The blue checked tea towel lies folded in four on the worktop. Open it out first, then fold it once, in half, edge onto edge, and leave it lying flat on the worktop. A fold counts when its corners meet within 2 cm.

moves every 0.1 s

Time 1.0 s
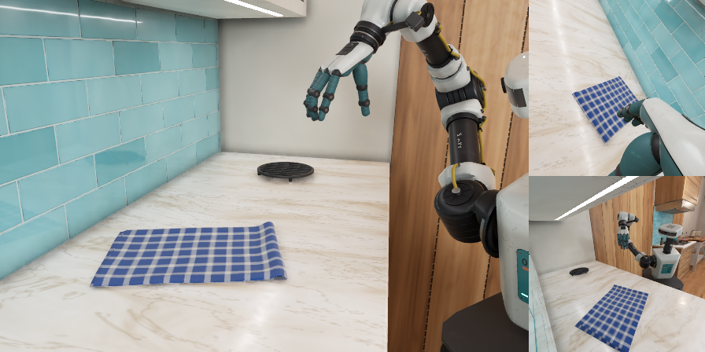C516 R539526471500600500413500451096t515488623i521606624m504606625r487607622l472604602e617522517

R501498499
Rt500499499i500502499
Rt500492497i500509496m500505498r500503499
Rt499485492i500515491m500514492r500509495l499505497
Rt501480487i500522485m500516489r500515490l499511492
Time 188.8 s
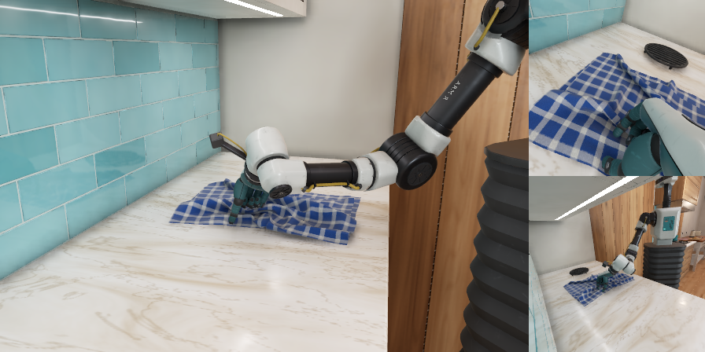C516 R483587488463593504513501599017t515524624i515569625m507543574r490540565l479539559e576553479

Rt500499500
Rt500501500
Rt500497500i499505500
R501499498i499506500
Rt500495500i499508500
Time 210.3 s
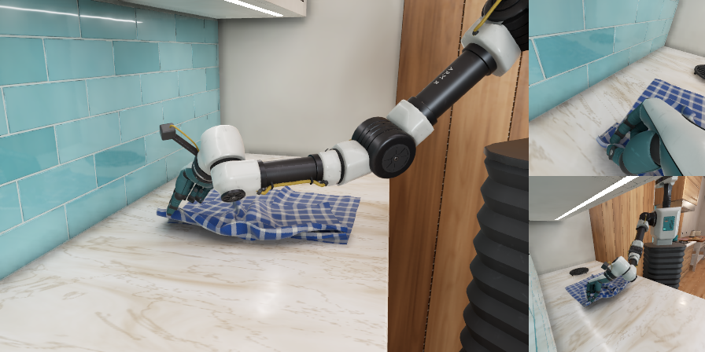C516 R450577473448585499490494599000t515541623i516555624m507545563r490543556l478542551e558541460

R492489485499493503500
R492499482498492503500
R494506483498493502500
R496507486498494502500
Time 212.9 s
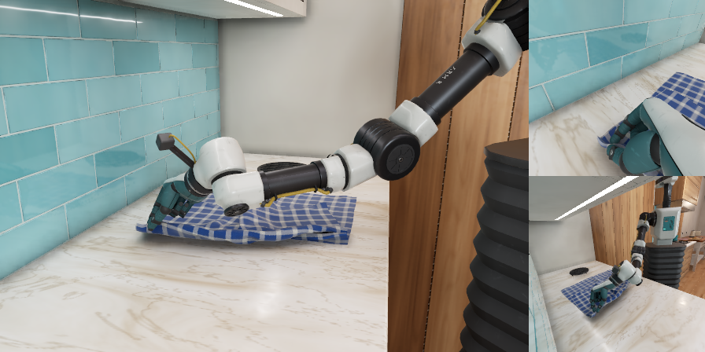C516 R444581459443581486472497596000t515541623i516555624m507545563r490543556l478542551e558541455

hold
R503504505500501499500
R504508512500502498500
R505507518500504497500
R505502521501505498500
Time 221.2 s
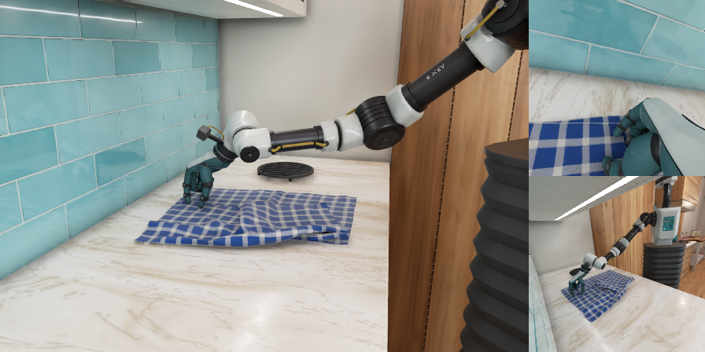C516 R457587512481596478426500567018t515524624i515570625m506544574r490540566l479539560e566536501

R502487498503488499500t500496500i499506500
R505483500504484498500t500493501i499509500
R509484501505483497500i500506500
R513487502505483497500t500496500
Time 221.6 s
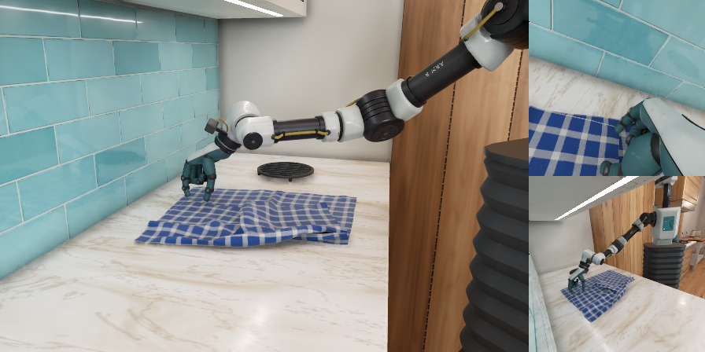C516 R459582512488597481413499549028t515517625i515578626m506544575r490540566l479539560e568533507

R514490502505484496500
R511493501503489497500
hold
hold
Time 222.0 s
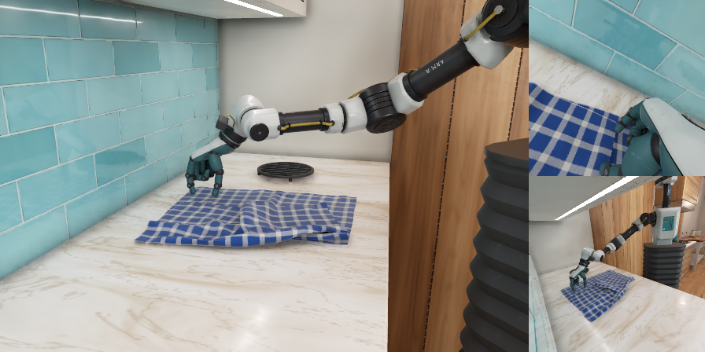C516 R462580513494598484407500538029t514516624i515578626m506544575r490540566l479539560e570529513

R500498499500500500500
hold
hold
R501503500503498499500
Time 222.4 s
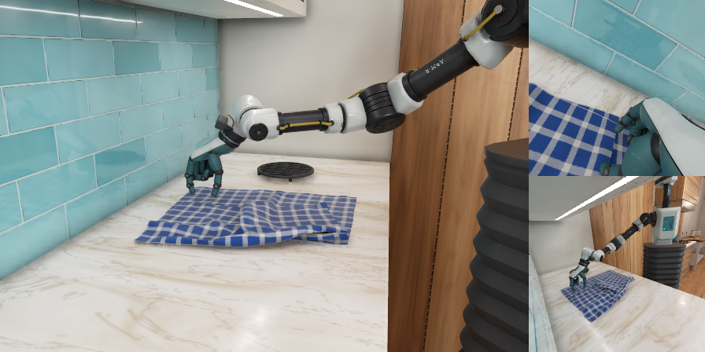C516 R462580513494598484407500538029t514516624i515578626m506544575r490540566l479539560e570529513

R500508501506496498500
R500511501508495498500
R499510501507496499500
R500508500504497499500
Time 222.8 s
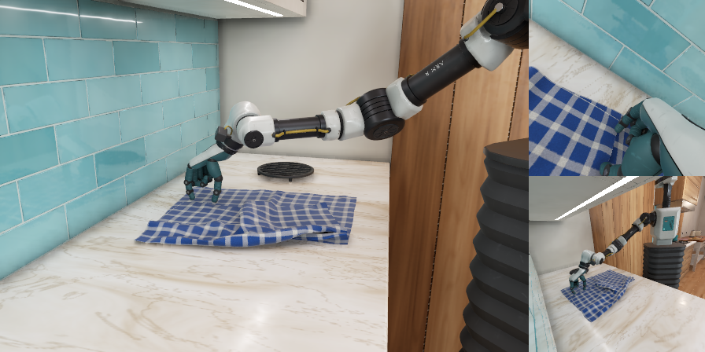C516 R462585514497600493405500532029t514516624i515578626m506544575r490540566l479539560e568532508

R501506500
R502503500
R502502499
hold
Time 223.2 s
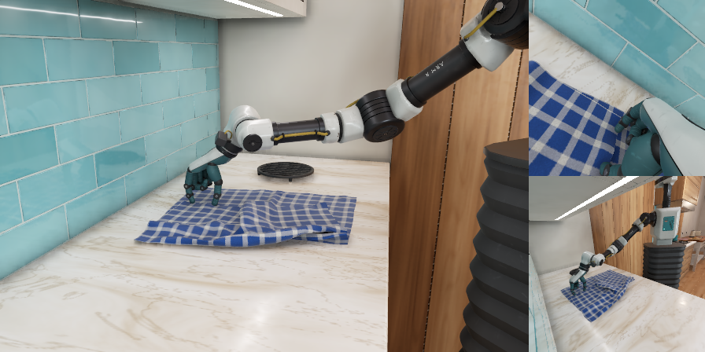C516 R462587514498600493405500531029t515517624i515578626m506544575r490540566l479539560e568533507

R501499499i500499500
hold
hold
Rt501500500
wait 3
R502499499t501507499i501493499m500500499r500500499l500500499
R503499498t501514498i502486498m500500497r500500497l500500498
R504499498t502524495i503476494l501500497
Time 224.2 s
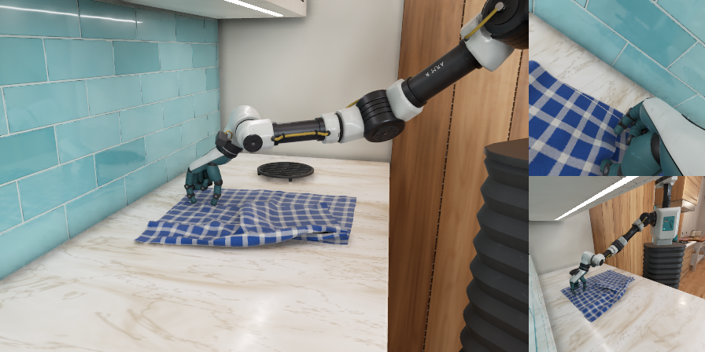C516 R462587514498600493405500531020t516522623i516571625m506544573r490540565l479539559e568533507

R504499498t502528492i503473491m500500497r500500497
Rt501519495i502483495m500500497r500500497l501501497
R503498499t498485505i497516506m500500502r500500502l500500502
R504497499t497481505i497520506m500500502r500500502
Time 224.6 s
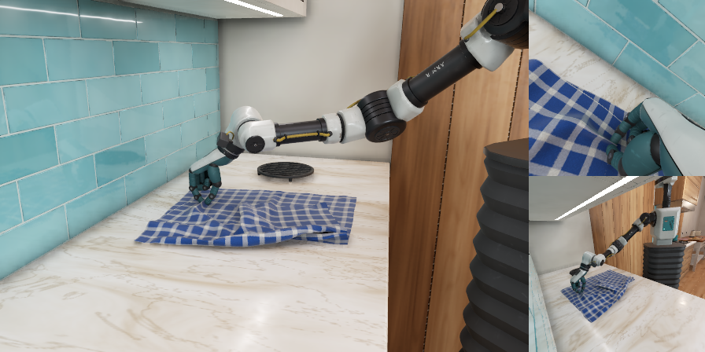C516 R463588514498600493405500531000t516538621i517556622m506544570r491540562l479539556e569533508

Rt498481504i497520504l500500503
R503499499t499488501m500500502r500500502
Rl500500501
Ri500502500
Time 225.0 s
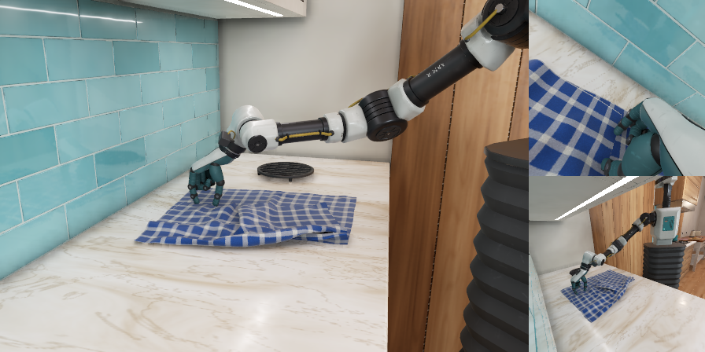C516 R464587513497600493405500531023t515521625i515573626m506544574r491540565l479539559e569533508

Ri500501500
Rt501504499i501496499
Rt501510498i501491498m500500499r499501499l500500499
R502494499500506501500t501509499i501492499
R502486499499513503500t500501500i499500500
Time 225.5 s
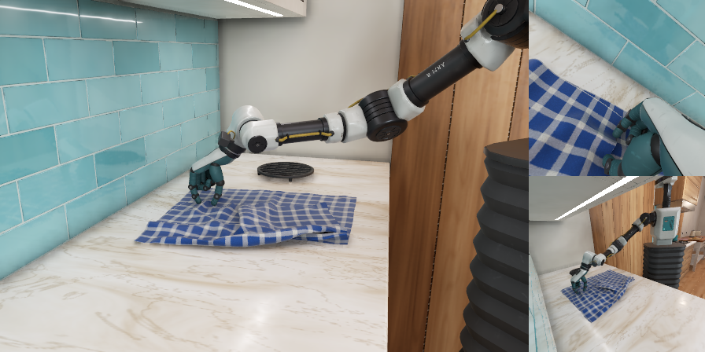C516 R464587513497600493406500534012t515528623i516566624m506544573r490541565l479539559e570533509

R502480500498518504500t499482501i499518501m500500501r500500501l500500501
R501478501497519505500t499467501i499532501
R501481502496519505500t500465499i500534498
R500483503496519506500
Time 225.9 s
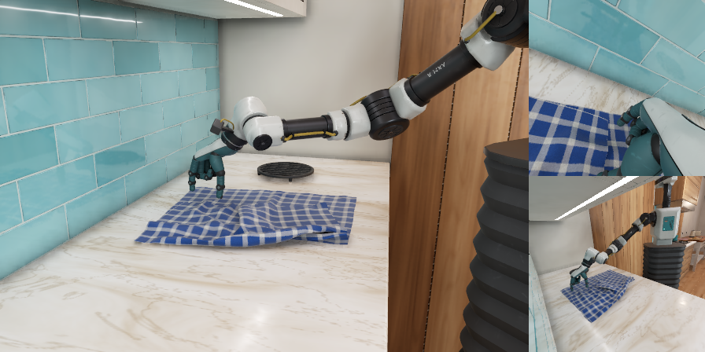C516 R464580514488599491418496557057t515498625i514597626m506544574r490540566l478539560e571533511

R499486506497519506500i501509498
R498489509497518507500
R497492510496518507500
R497495511496518508500
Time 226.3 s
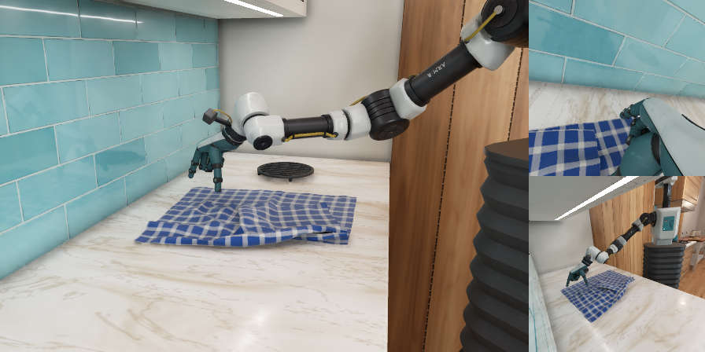C516 R462575518477597490436492576072t515488623i515606624m506544574r490540566l478539560e571533510

R496497512496518508500
R496499512496517509500
R496500512496517509500
R497501511496517509500
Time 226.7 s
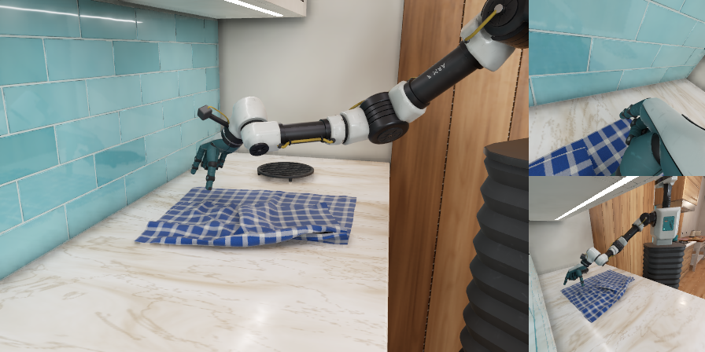C516 R460575523463593492458491590072t515488623i515606624m506544574r490540566l478539560e570535507

R497501511495517509500
R497503511495518509500
R497505510495517510500
R498506509495517510500
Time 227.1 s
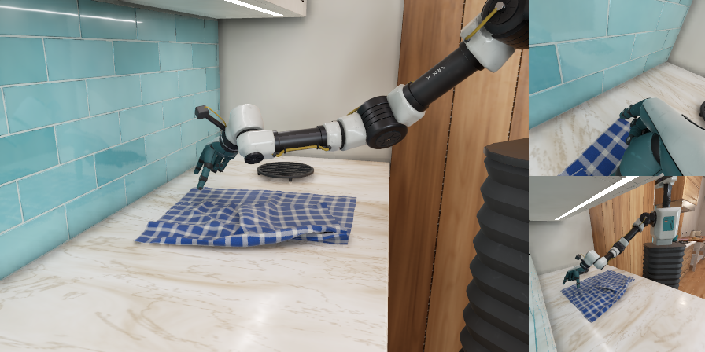C516 R457577528450586496482494598072t515488623i515606624m506544574r490540566l478539560e568536503

R498506509495517510500
R498507508495516510500
R499505505497511507500
R500502502
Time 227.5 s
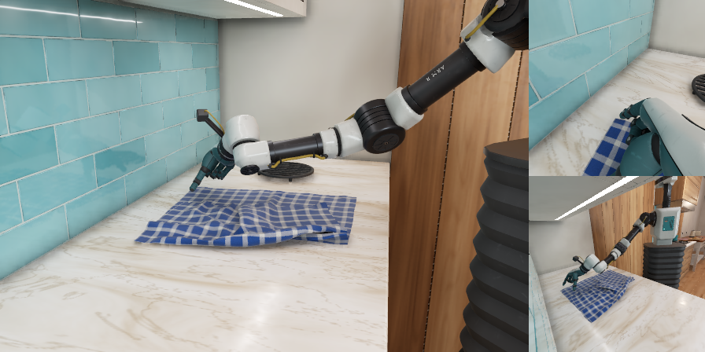C516 R456580531440580501501499600072t515488623i515606624m506544574r490540566l478539560e565538497

R501498500500502501500
hold
hold
R500504499499500500500
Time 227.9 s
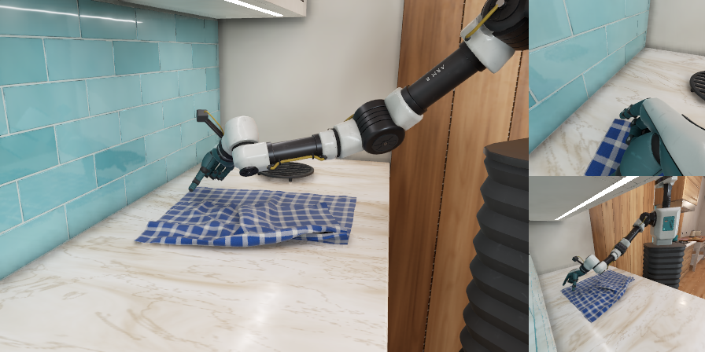C516 R456580531439579503505500600072t515488623i515606624m506544574r490540566l478539560e565538497

R499510498497500500500
R499513498
R500512498
R501510498
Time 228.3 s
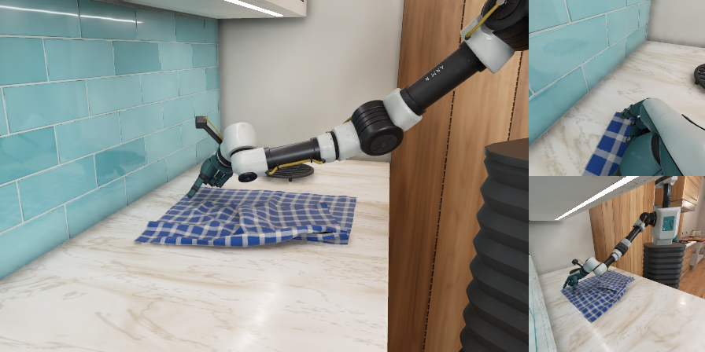C516 R455585531439579501505503600072t515488623i515606624m506544574r490540566l478539560e563538494

R501508499
R501505499
hold
R502500500
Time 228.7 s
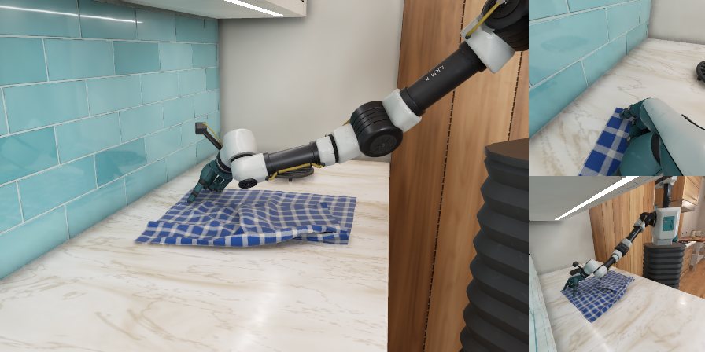C516 R454588531439579501504502600072t515488623i516606624m506544574r490540566l478539560e562538492

hold
Ri499499500
hold
hold
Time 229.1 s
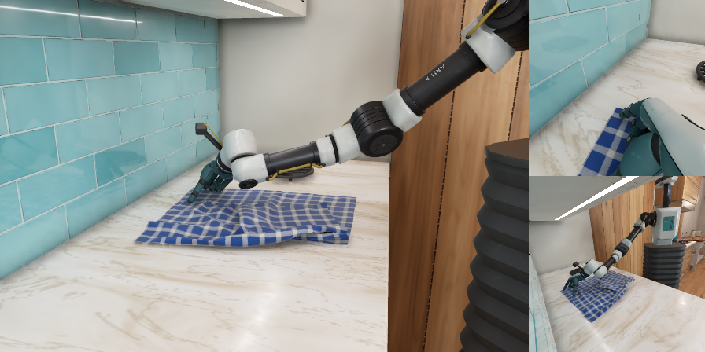C516 R455588531438579501504502600072t515488623i516606623m506544574r490540566l478539560e562538492

R502499499i498499500
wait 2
R502499499500500500500
Rt499502500i498496501
R502499500500500500500t499503501i498495502
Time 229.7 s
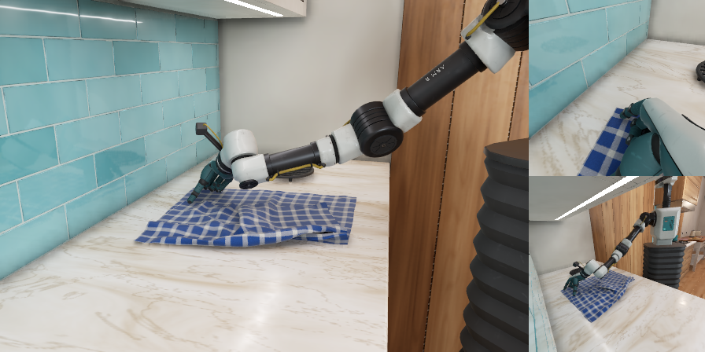C516 R455588531438579501504502600072t515488623i515606623m506544574r490540566l478539560e562538492

R502499501t499505501i498492502
R502499502500500500500t500505502i499492502
R502499503t500505502
R502500503t500508502i500491502m500500499r500500499l501500499
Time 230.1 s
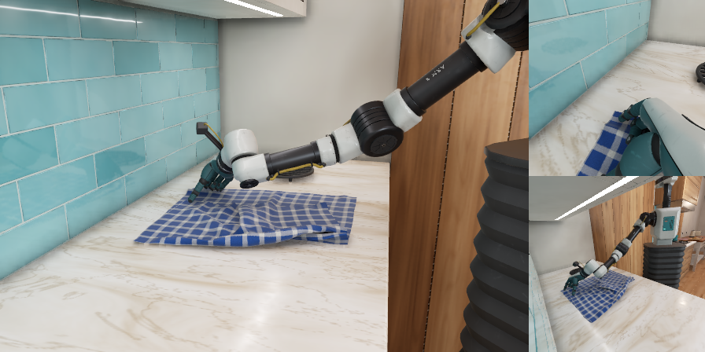C516 R455588532438579502504501600063t516493625i515599625m506544574r490540566l478539560e562538492

R502500502t500515502i501486502m500500497r500500497l501500497
R502500502t500524502i501476502
R502500502t500531500i501470500m500500497r500500497l501500497
R502501503t500525498i501475498m500500497r500500497l501500497
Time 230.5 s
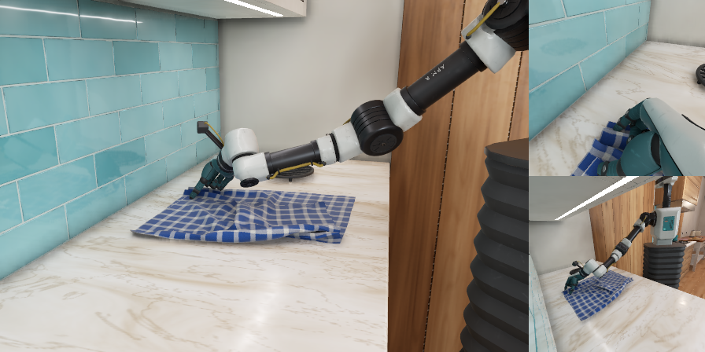C516 R455587533438579502504501600023t517520627i516573627m507544570r490540562l479539557e562538493

R502501502t500520495i501479495m500500497
R502500502t500531489i503470489m500500497r500500497l500500498
R502499502501500500500t499519494i501483495m500500497l500500498
Rt498505499i499496500m500500497r500501497l500501498
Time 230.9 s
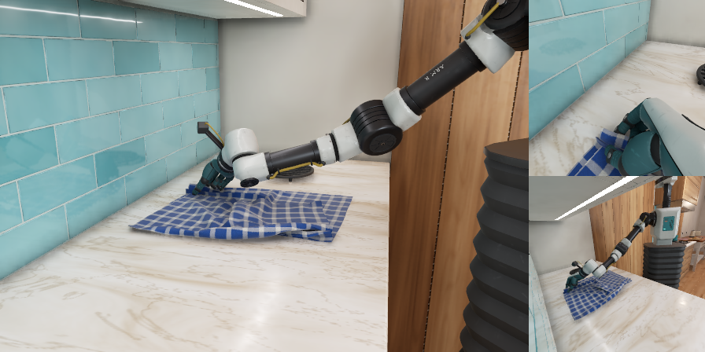C516 R455588535438579502504501600000t518538623i517554623m507544566r490540559l479539554e562538493

Rt498501500i499500500m500500497l500501498
hold
Rt499500500i500500501m500501499r500502499l500501499
Rt499499501i500501501m500500502r500501501l500501501
Rt498498501i499501501m500500503r500500503l500500502
Rm500500504r500499504l501499503
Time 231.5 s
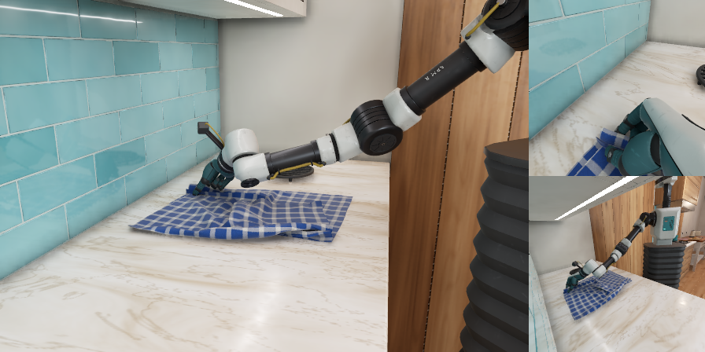C516 R455588534438579502504501600000t517538623i516556625m507544566r490542559l478541553e563538493

Rm500500504r500499503l501499503
Rm500500504r500499503l500499503
hold
Rm500500502r500500502l500500502
Ri500501501
Rm500500501r500500501
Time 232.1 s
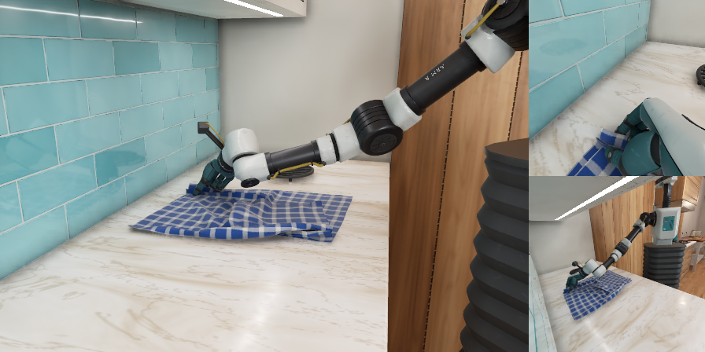C516 R455588534438579502504501600000t516537624i516556625m507544572r490541564l479539558e563538493

Ri500501500
Rm499500501r500500501l500500501
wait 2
R501499501499500500500t498491502i499509502m500500501
R500499503498500500500t498470503i498528503r500500501
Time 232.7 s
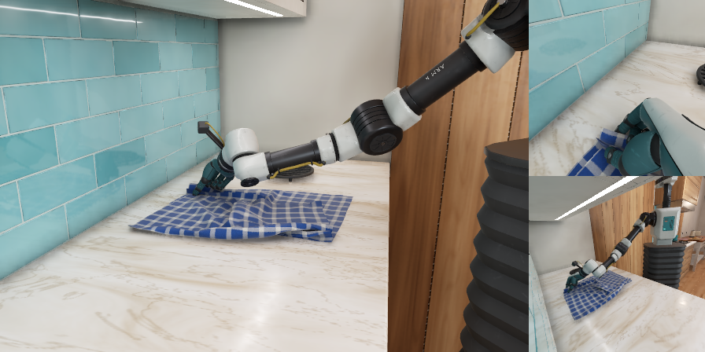C516 R455588535438579501504502600004t516533625i516560626m506544573r490541565l478539559e562537493

R500499504t499456501i498540501m500500501l500500501
R501500504500501500500t500461498i500543497
R503502504t500475495i500536492
R502501503t500490497i501523491
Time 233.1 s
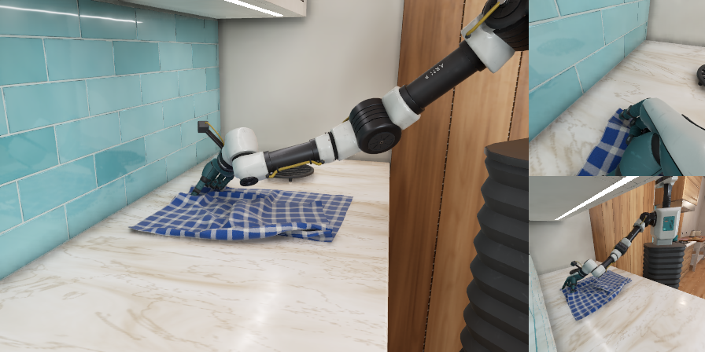C516 R455588536438579502505502600072t516489623i516607623m506544574r490541566l478539559e562537493

R502499503500501501500i500514494
R502497503
R502497502501501501500t499500500i499497501
R502497502i499491504
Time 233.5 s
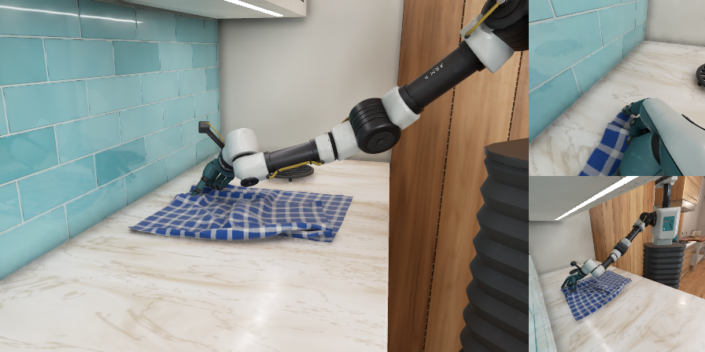C516 R455588538437578503506501600076t516487623i516612621m506544574r490541566l478539559e562537494

R502497502500501501500i499491504
R503497503500501501500
R503498503
R502498502t500501500
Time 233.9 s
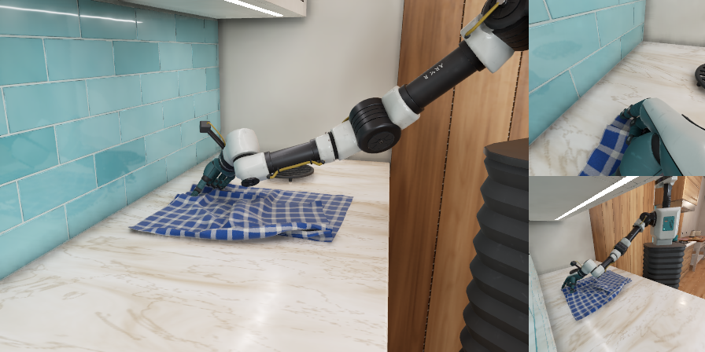C516 R455588539437577503507501600073t515487623i515606624m506544574r490541566l478539559e562536494

R502498502500501501500i500499500
R502498502
R503498502500501501500
R503498503
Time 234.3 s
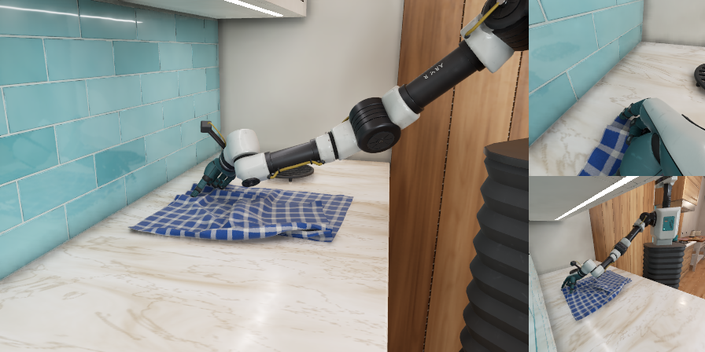C516 R456588540436577504508501600071t515488623i515605624m506544574r490541566l478539559e562536494

R502498503500501501500i500501500
R502498503
R502498502500501501500
R503498502
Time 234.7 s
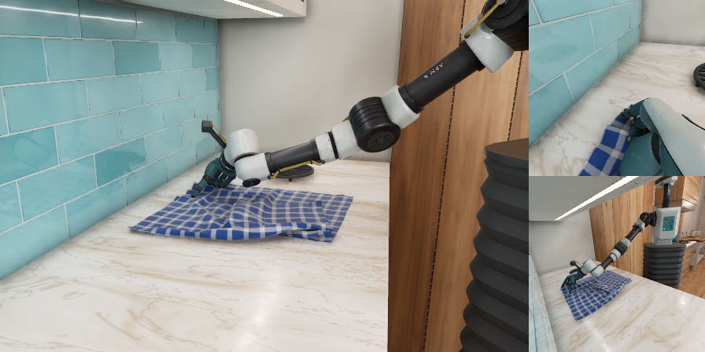C516 R456588542435576505509502600072t515488623i516606624m506544574r490541566l478539559e562536495

R503498502500501501500
R503499502i499500500
R503499502500501501500l501499500
R503498502
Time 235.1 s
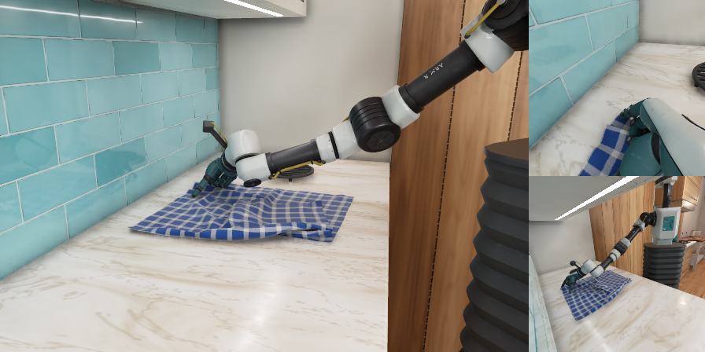C516 R456588543435575506510502599072t515488623i516606624m506544574r490541566l479539560e562536495

R503499503500501501500
R502499503
R502499502
R502499502500501500500
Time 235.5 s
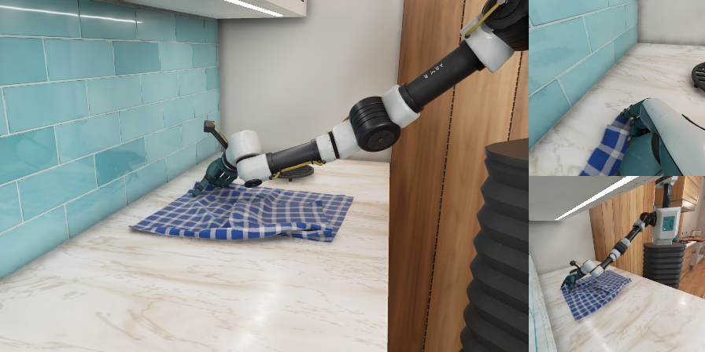C516 R457588544434575506511501599072t515488623i515606624m506544574r490541566l479538559e562536495

R503499503l500501500
R503499503500501501500
hold
Rl500500501
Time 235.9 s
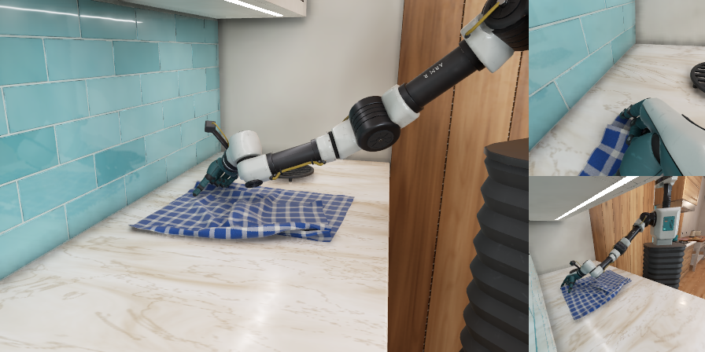C516 R457588546434574507512501599072t516488623i515606624m506544574r490541566l479539560e562536495

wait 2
Rt499501500
Rt500503500
Rt500504501
Ri499499500
Rt499503501
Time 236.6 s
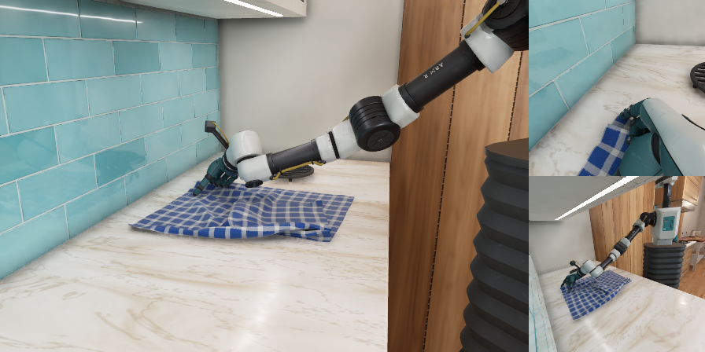C516 R457588546434574508512501599070t516490623i515606624m506544574r490541566l479539560e562536495

Rt499502500
Rl500500499
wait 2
Rt498501500
Ri498498500
Ri498497500
Ri499496501
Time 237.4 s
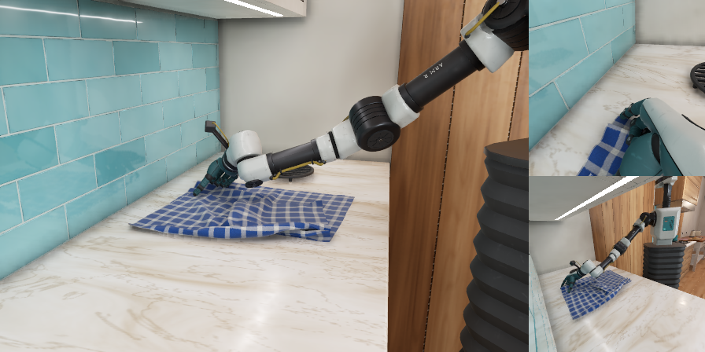C516 R457588546434574507512501599067t516492623i515604623m506544574r490541566l479539559e562536495

Ri500496501
Ri500495502
Ri500494502l500500501
Ri500494501
Ri499494501
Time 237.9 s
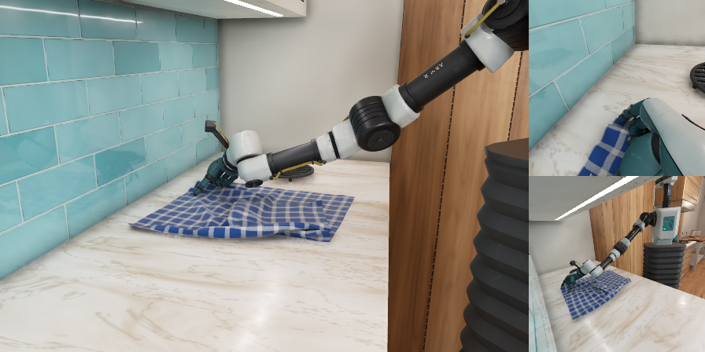C516 R457588546434574508513501599065t515492623i515601625m506544574r490541566l479539560e562536495

hold
R501499498499500500500i499496501
Ri499495501l500500499
hold
Rt500501500i499495501
R502500498i499495501
Rt501500500
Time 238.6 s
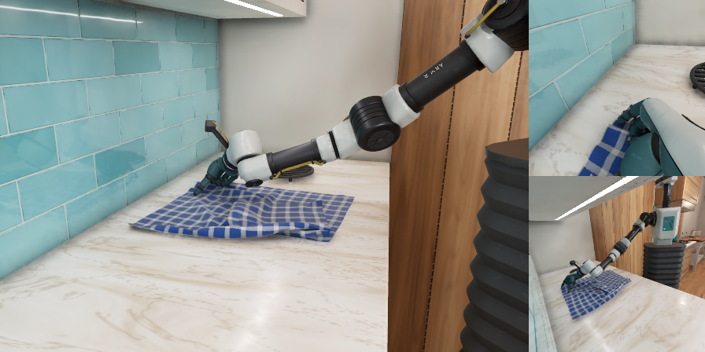C516 R457588546433574508513501599063t515493623i516597626m506544574r490541566l479539559e562536495

hold
Rt500498501
Rt500496500
hold
Rt499497499
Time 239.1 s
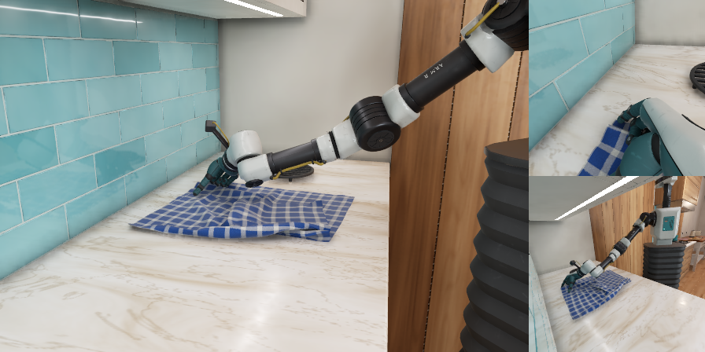C516 R457588546433574508513501599066t516489623i516597626m506544574r490541566l479539559e562536495

Rt499498500i498496501
hold
R501498499499499500500
R501490500501493499500i498497500
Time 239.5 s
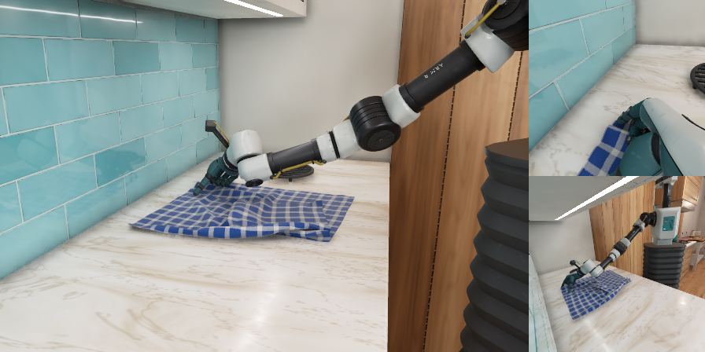C516 R457588546433574507511501599067t515487623i515595627m506544574r490541566l479539559e562536496

R501481500502487498500i498498500
R502474501503482497500i500504499
R503472499503481496500t500511502i501500500
R504474496504481496500t500517501i501492499
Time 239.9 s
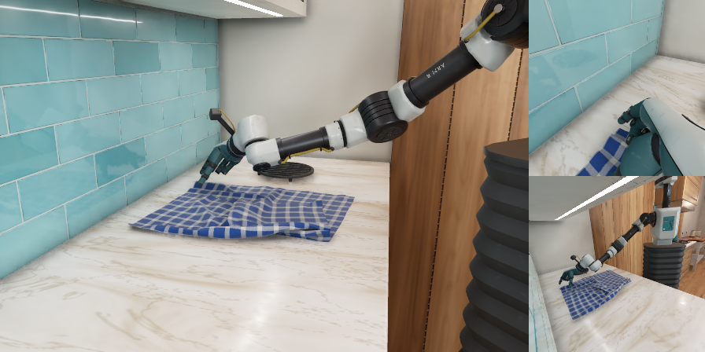C516 R457579545437577495488497599061t515494624i514594626m506544574r490541566l479539559e570534508

R506477492504480495500t500515501
R508482489503481494500t500511500i500493499
R510486486503481493500t500512500i500490500
R511491484503481493500t500501500i500499500
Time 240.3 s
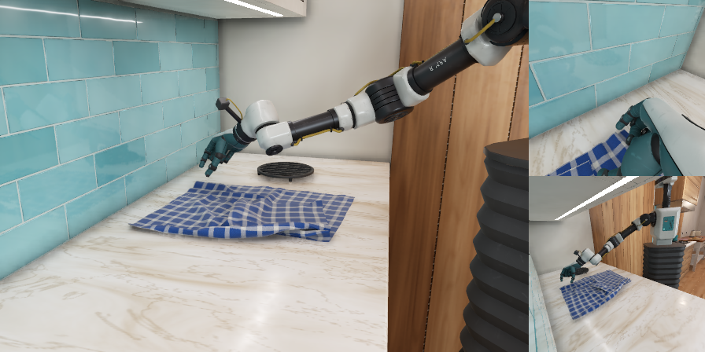C516 R461573541447583483462494592037t515510625i515581626m506544574r490541566l479539559e577525521

R512495483502481492500t500508500i501491500m500500499r500500499
R512497483502482492500t500503500i500496500m500500501r500500501
R512498483502482493500t500503500
R512501483501481494500t500503500
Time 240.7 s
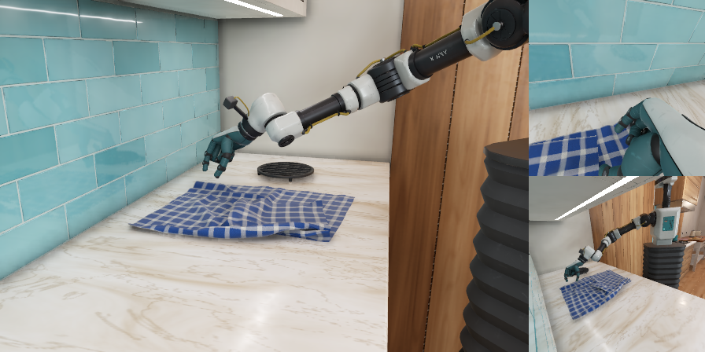C516 R466573534461588474439496579032t515513625i515577626m506544574r490541566l479539559e579513530

R513504483499481495500t501508499i501491499m500500499r500500499
R512507484498480497500t501518497i502482496m500500497r500500497l500500498
R511509486498481499500t500499500i500502500m501500500r499500500l500500501
R508505492498488501500t499494501m500500501
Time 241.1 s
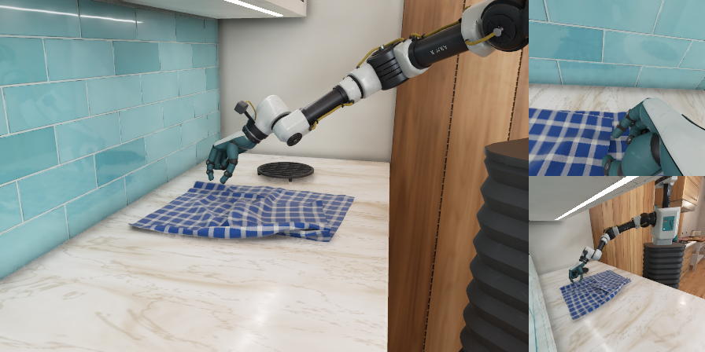C516 R470577527472589463420500561020t515522624i516570625m506544573r490540565l478539559e579505533

R505501496
Rt500497500
hold
hold
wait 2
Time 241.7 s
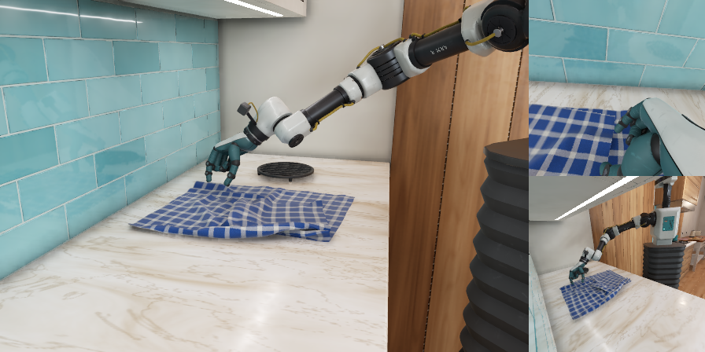C516 R470578527472588462419500559029t515516624i515577626m506544574r490541566l478539560e580505534

R503496498
hold
hold
hold
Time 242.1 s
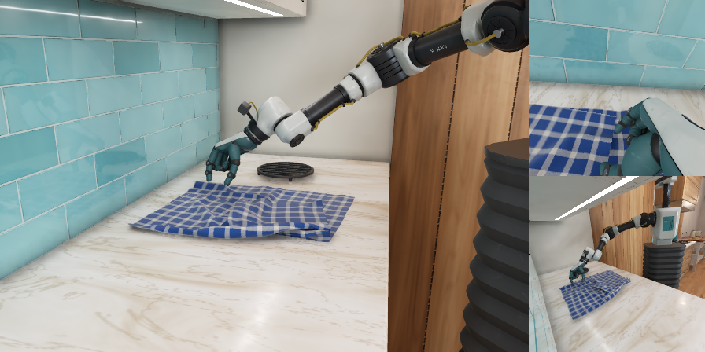C516 R470577527472588462419500559029t515516624i515577626m506544574r490541566l478539560e580504534

R497501501501498500500t500501500i500499500
R492505501501496499500
R488510500500494499500
R485512500501493499500
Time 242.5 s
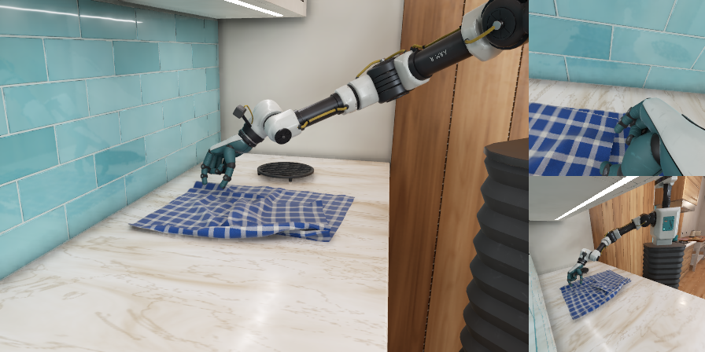C516 R466580528475588461416501555028t515517624i515577626m506544574r490541566l478539560e579514530

R486513499501493499500
R489512497501495499500
R495510498501497499500
R499508498
